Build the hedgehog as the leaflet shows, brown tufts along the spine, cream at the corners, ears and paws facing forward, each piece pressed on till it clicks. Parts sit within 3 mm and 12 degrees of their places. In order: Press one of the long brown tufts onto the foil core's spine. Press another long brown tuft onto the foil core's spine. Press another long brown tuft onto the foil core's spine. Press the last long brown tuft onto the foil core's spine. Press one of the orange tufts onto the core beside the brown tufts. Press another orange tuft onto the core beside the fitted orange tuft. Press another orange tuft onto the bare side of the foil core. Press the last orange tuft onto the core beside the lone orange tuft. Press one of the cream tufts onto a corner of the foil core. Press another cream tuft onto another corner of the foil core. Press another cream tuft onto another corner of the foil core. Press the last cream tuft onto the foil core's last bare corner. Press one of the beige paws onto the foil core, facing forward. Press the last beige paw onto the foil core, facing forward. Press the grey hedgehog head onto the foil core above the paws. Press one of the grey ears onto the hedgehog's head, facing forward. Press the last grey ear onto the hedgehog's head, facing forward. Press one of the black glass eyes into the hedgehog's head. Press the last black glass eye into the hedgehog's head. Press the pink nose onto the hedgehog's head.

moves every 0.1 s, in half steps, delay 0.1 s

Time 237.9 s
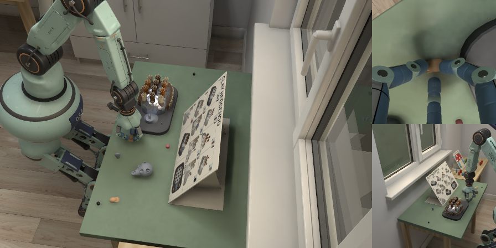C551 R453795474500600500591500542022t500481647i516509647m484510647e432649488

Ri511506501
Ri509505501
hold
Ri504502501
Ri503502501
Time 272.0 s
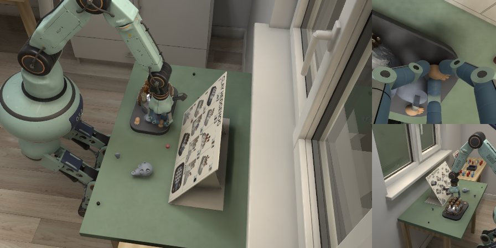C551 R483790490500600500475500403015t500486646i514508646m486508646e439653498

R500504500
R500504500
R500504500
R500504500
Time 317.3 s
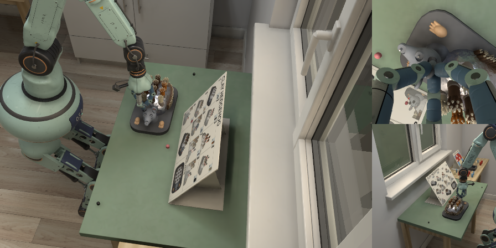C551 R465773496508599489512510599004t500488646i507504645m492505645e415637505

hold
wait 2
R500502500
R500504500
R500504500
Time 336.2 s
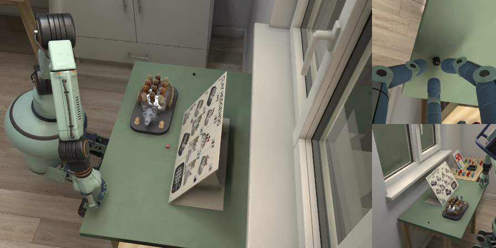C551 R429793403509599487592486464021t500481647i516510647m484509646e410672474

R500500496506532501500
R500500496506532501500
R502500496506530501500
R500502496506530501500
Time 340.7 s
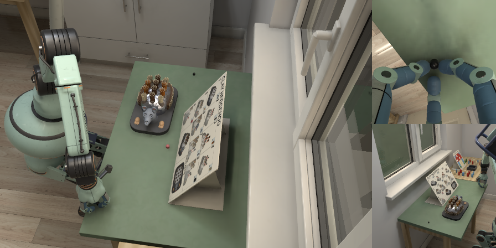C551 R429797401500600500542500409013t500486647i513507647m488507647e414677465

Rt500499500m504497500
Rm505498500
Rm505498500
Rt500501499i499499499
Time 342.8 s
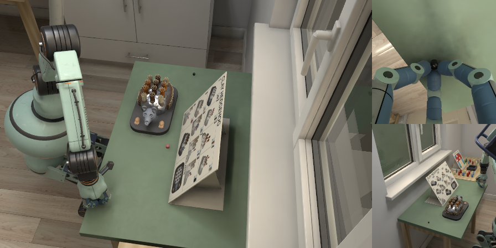C551 R431795405500600500542500409005t500487647i511507647m495503645e414675470

R526496566
R529498572
R529500574
R529500570
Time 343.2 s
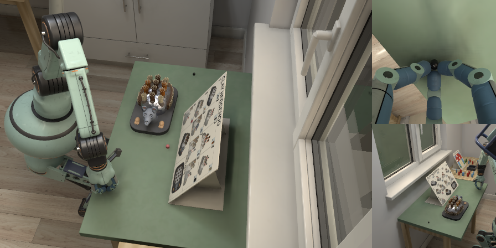C551 R437795420500600499542499409005t500487647i511507647m495503645e414671479

R531500569
R531500569502500498500
R529498570
R529498570
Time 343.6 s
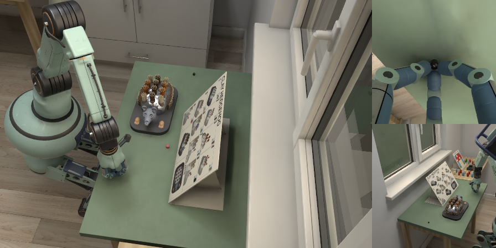C551 R444795436500600499542499409005t500487647i511507647m495503645e414668488

R528498566
R523496556
R518496544502500500500
R513496531
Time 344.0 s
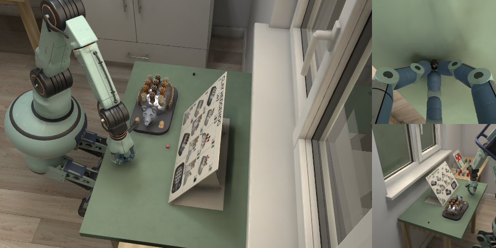C551 R449794449500600499542499409005t500487647i511507647m495503645e412666494

R508498519
R503500510
hold
hold
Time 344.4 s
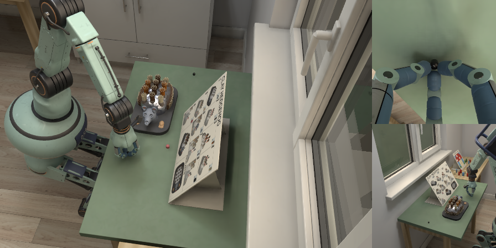C551 R451794453500600500542500409005t500487647i511507647m495503645e412666495

hold
R502496502
R503490506500502500500
R505480510
R505472514
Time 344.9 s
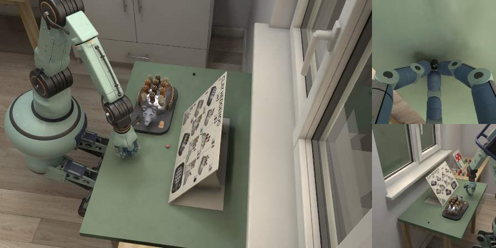C551 R451792454500600500541500409005t500487647i511507647m495503645e410665497

R508462519
R508454525500502500500
R511452529
R513452529
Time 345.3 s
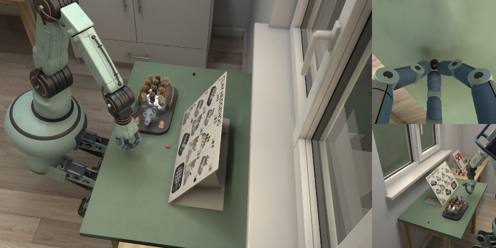C551 R453783458500600500541500409005t500487647i511507647m495503645e404662503

R515456533502502500500
R516460537
R518468542
R520478546500502500500
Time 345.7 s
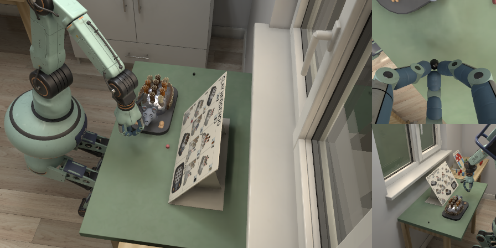C551 R456774466501600500540500408005t500487647i511507647m495503645e397661507

R521488550
R521498552
R521506552502502500500
R519508550
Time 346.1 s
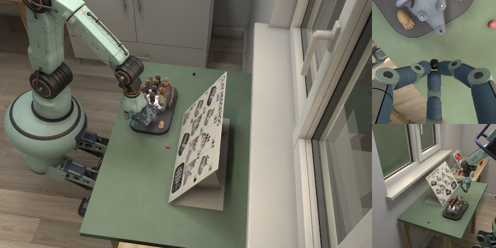C551 R461772477500600499539499408005t500487647i511507647m495503645e395660507

R516508543
R511508535
R508508521502502500500
R505506514
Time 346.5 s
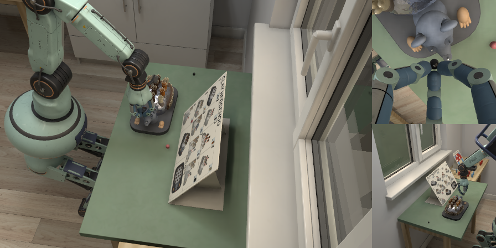C551 R464774486500600500538500407005t500487647i511507647m495503645e396661507

R503504506
hold
hold
hold
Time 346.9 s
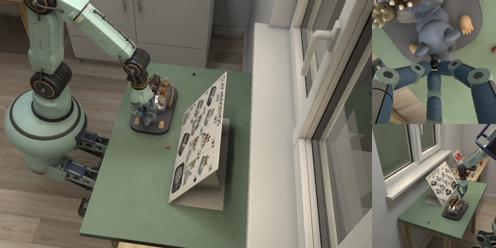C551 R465774487500600501537500407005t500487647i511507647m495503645e397661506

hold
R502504500
R502506502
R500506502
R500504500
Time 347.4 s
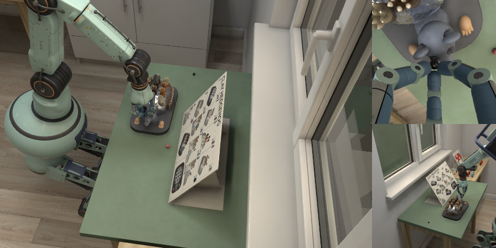C551 R465775487500600501537500407005t500487647i511507647m495503645e398661506

R500504500
hold
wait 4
R500502500
hold
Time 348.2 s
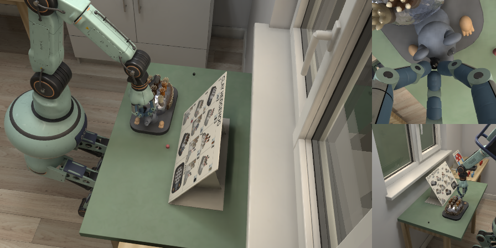C551 R465776487500600501537500407005t500487647i511507647m495503645e398661506

R500504500
hold
R500504500
R500504500
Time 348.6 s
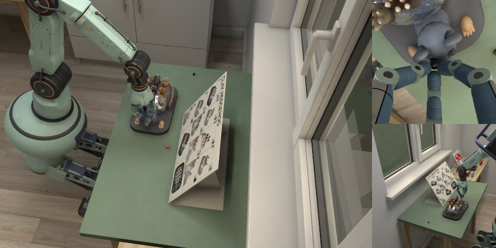C551 R465777487500600501537500407005t500487647i511507647m495503645e398661506

R500504502
hold
R500502500
hold
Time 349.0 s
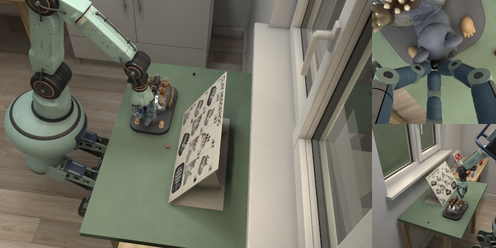C551 R465777488500600501537500407005t500488647i511507647m495503645e399661506

hold
hold
Rt500503498i497496498m502499499
hold
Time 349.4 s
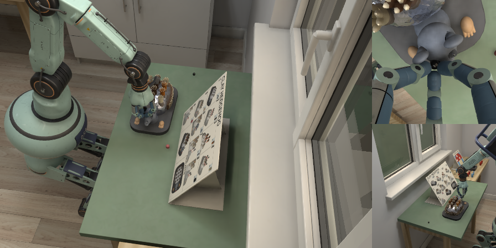C551 R465778488500600501537500407004t500488646i511507647m496503645e399661506

R500502500t500503499
hold
R500504500
hold
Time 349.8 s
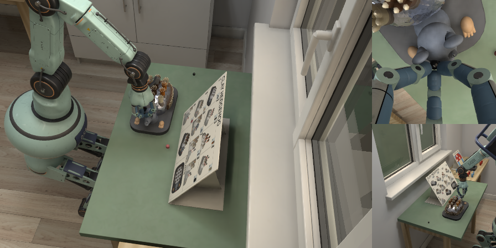C551 R465778488500600501537500407003t500488646i511507646m496502645e399661506

R500504500
hold
R500504500
hold
R500506500i497495498m502499499
Rt500504499m502498499
R500500500
hold
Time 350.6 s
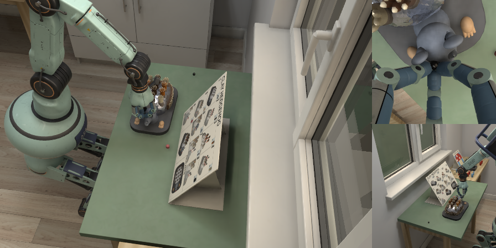C551 R465778487501600501537500407002t500488647i510506646m497502645e399661506

hold
hold
hold
hold
hold
hold
R500500500
hold
R500500500t500503498i497496498m501499499
R500498500i498497498
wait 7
Rt500501500i499498500m501500500
Rt500501500i500500501m501500500
Rt500498500i502501500m498501500
Rt500497500m497501500
hold
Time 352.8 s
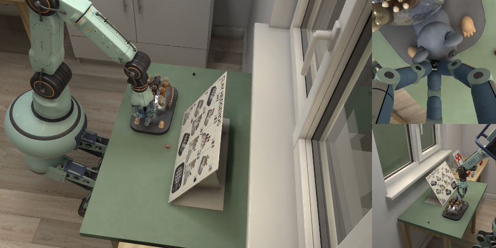C551 R465778487500600501537500407005t500487647i512507646m496503645e399661506

Rt500499500i502501500
Ri500499500m495503501
Ri500500501m494503501
Rm495503501
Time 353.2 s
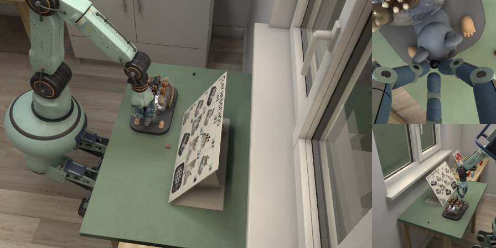C551 R465778487500600501537500407010t500486647i513507646m491505645e399661506

Rm497502501
hold
hold
R500494500
R500484500i501500500
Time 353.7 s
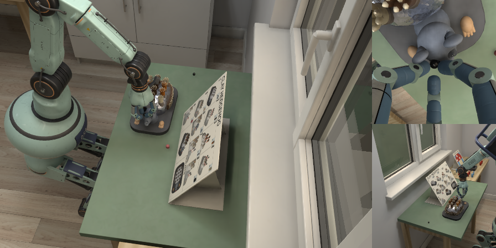C551 R465777487500600501537500407012t500486647i513507647m488507646e399661506

R498468500
R498458498t500499500
R500470498
R500492500m499501500
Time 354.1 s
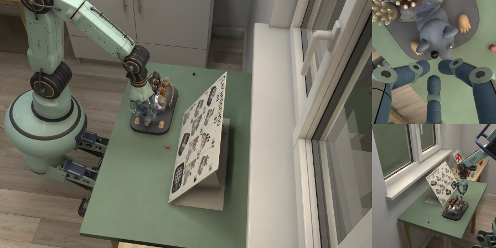C551 R464770487501600501537500407013t500485647i513507647m488507646e394660507

hold
R500500500
R500494502
R505468512
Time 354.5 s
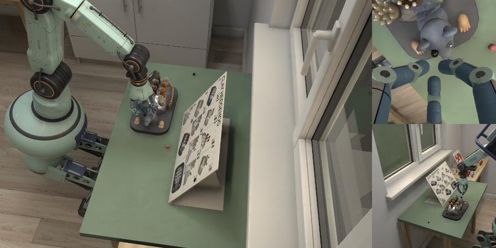C551 R464770487500600501537500407014t500485647i513507647m487508646e394660507

R513444527
R521452552498492500500
R529474572500486500500
R534486581500482502500
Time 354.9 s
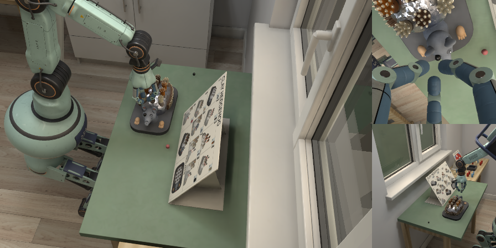C551 R469760498501600499542499409014t500485647i513507647m487508646e391660507

R534490581502480502500t500499500i501501500m499500500
R537494577502480500500
R541498570502480500500t500499500
R547506570502478500500
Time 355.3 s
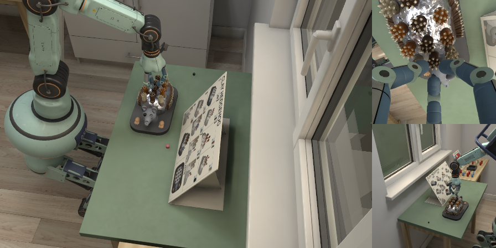C551 R477758515500600499555500417016t500484647i514508647m486508646e398661506

R549512572502476500500t500499500i501501500m499501500
R551514571502476500500
R551512571502476500500t500499500i501501500m498501500
R553512567502476498500t500499500
